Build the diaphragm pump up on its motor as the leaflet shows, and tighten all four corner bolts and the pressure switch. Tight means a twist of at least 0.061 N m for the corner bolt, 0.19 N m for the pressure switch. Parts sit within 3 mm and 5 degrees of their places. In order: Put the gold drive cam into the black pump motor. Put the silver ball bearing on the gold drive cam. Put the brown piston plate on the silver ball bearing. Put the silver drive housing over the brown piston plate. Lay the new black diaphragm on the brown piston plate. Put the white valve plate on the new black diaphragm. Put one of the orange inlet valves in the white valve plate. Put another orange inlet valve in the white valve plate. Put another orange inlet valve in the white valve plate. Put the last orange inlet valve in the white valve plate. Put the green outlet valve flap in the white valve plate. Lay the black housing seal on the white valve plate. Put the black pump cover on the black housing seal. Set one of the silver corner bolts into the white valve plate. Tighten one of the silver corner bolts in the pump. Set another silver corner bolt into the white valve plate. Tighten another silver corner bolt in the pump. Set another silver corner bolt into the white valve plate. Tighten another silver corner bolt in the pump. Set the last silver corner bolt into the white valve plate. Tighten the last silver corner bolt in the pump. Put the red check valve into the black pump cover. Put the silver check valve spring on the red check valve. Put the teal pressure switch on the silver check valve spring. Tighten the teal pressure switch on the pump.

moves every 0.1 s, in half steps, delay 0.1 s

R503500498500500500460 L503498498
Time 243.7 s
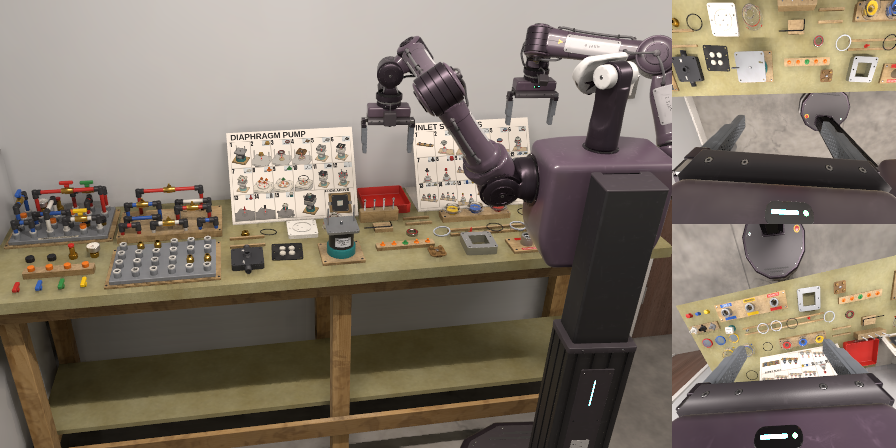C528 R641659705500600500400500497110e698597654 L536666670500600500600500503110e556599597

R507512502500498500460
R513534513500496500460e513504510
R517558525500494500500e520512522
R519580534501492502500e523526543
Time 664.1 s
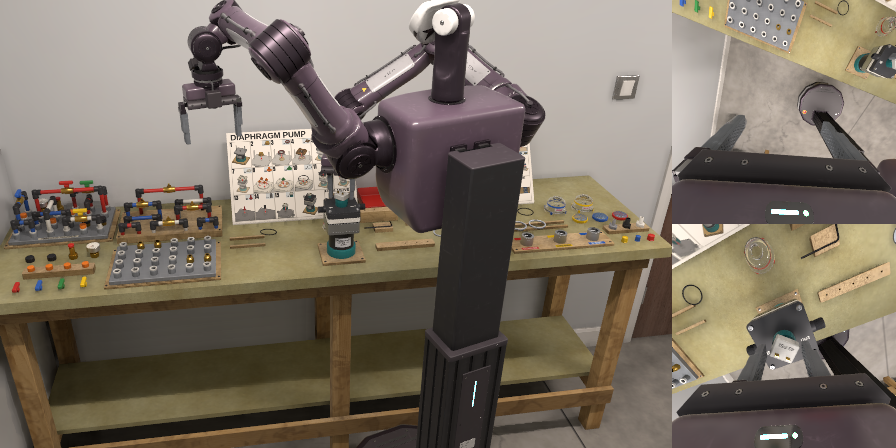C528 R506708685500600500600500506050e570596683 L429636616500600500591500540110e476569556

R503500500500384500500e498504501
R503500500501392502460e498508504
R504498499501432502460
R503498498500476500460
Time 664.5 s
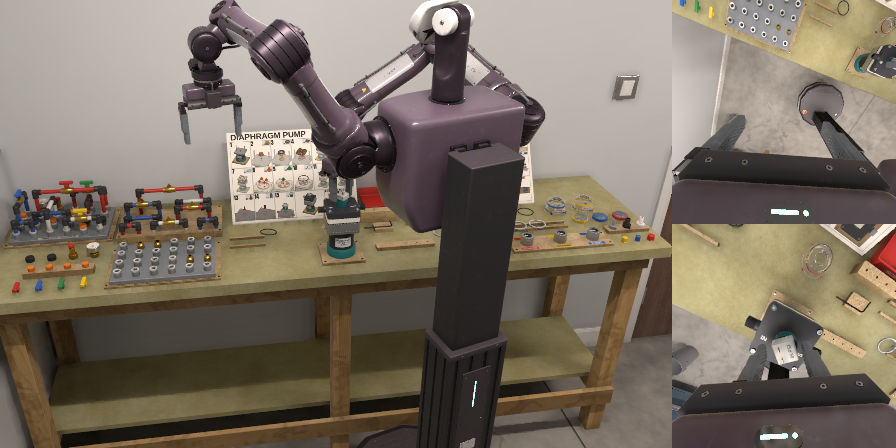C528 R506708685500600500564500577050e571596684 L429636616500600500591500540110e476569556

hold
R503498498500500500460
R502498496498500501469
hold
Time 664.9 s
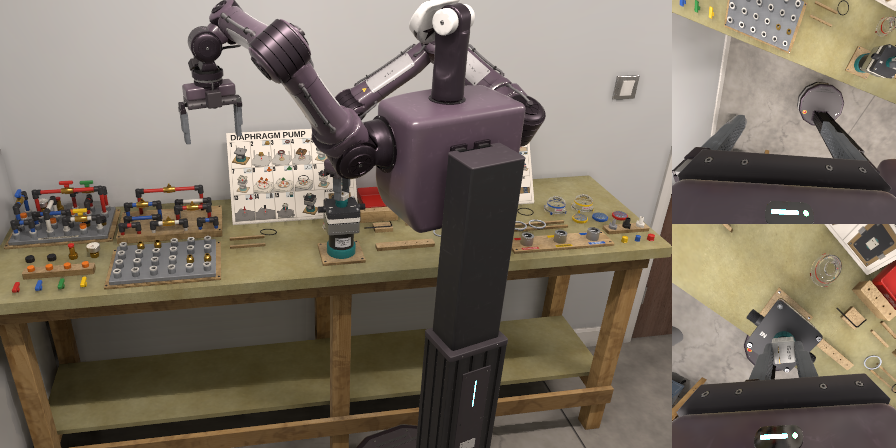C528 R506708685500600501560499580029e571596684 L430636616500600500591500540110e476569556

hold
R501498494498548501500
R501498494498596501500
R501498494498612501500
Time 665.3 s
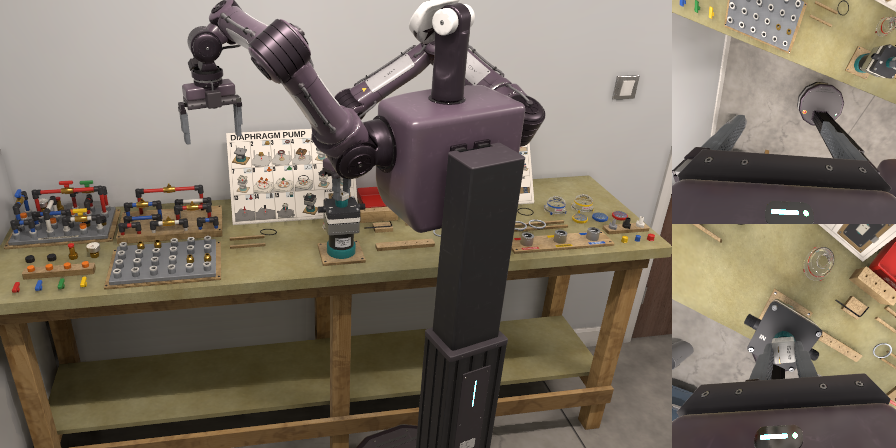C528 R506708685501600501584499554029e572599686 L429636616500600500591500540110e476569556

R502498496500612503500
R502498496500612503500
R502498496500614503500e506534518
R502498496500614503500
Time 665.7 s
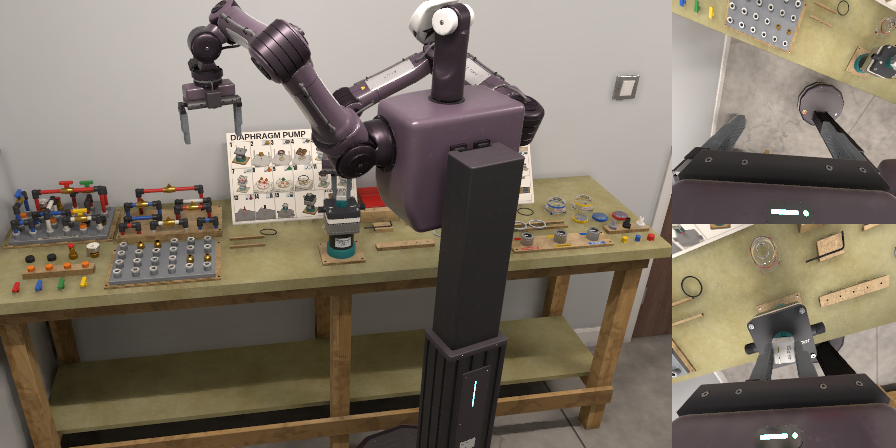C528 R506708685501600500596499472029e574607691 L429636616500600500591500540110e476569555

R502498496500610503500
R502498496500598503500
R502498496501584502500
R502498496501568502500e498510501
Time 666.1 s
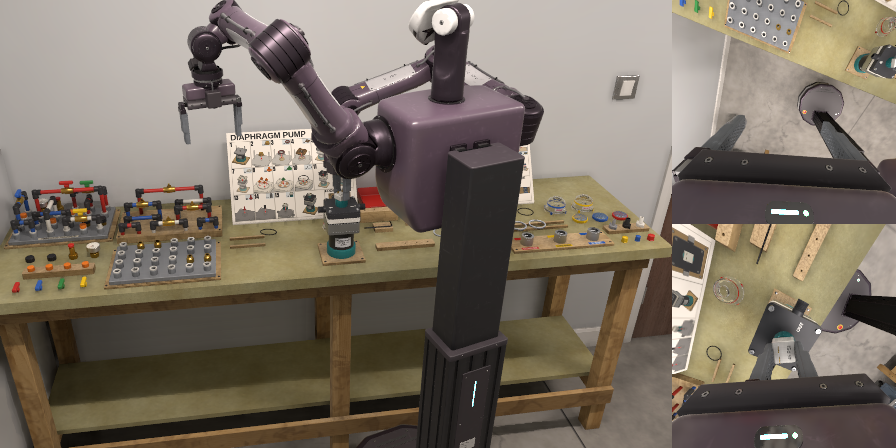C528 R506708685501600500552500415029e575614694 L429636616500600500591500540110e476569555

R502498496501552502500e496492495
R501498494501538502500
R501498494501528502500
R501498494501522502500
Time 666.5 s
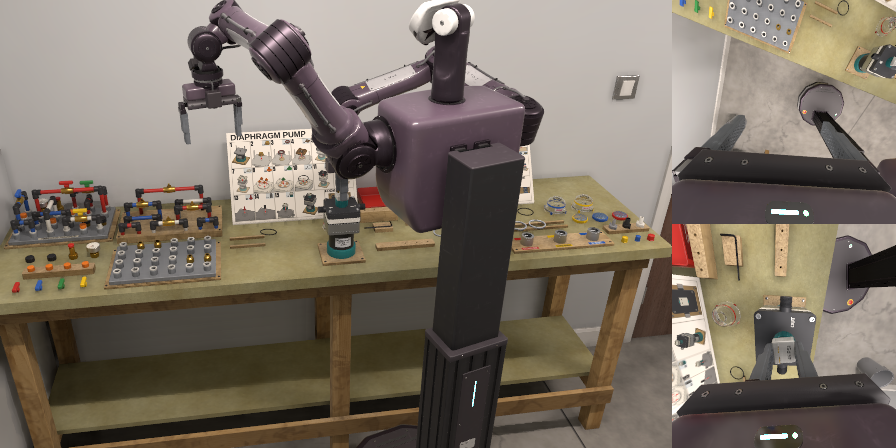C528 R506708685500600500525500403029e575614694 L429636616500600500591500540110e476569556

R502498496501516502500
hold
hold
R500498497501504502500
